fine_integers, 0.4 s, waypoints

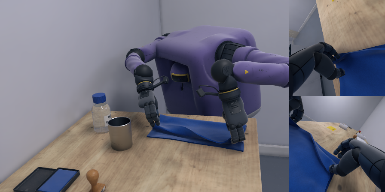R 500 301 44, -8 33 -94, 62 76 21, 35, tips 17 15 105, 26 65 106, 7 65 106. L 350 527 41, -34 -27 -90, -29 -88 37, 34, tips 17 -15 106, 26 -65 106, 7 -65 106. Camera 938 1148 478, -40 -85 -33, -89 45 -8
50031,30071,4392,-9367,-27685,-4315,3472,1675,1514,10543,2632,6546,10648,718,6545,10648,34960,52674,4082,27299,-5096,-4139,3420,1696,-1514,10576,2632,-6494,10645,718,-6494,10645

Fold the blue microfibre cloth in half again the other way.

52713,32035,4748,-9678,-28501,-7830,3384,1710,1480,10546,2632,6538,10644,718,6516,10644,38414,55283,5579,29128,-5539,-2375,3387,1698,-1464,10599,2632,-6517,10659,718,-6489,10652
